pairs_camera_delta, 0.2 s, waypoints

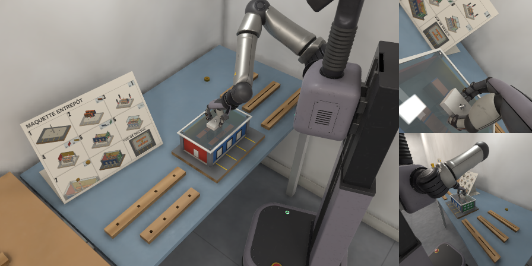R 57 -43 1425, 0 72 70, -75 -46 48, 32, tips 13 15 105, 20 59 106, 5 60 105, -9 36 47. Base. Camera 1809, -1 -72 -69

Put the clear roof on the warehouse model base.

position x=+0 y=-1 z=-2 rotation rx=+0.0 ry=+0.1 rz=+0.0 grip=+2 thumb thumb_x=+0 thumb_y=-2 thumb_z=+0 index index_x=+0 index_y=+2 index_z=+0 middle middle_x=+0 middle_y=+2 middle_z=+0 ring ring_x=+0 ring_y=+0 ring_z=+0 | base forward=+0 left=+0 turn_left=+0.0
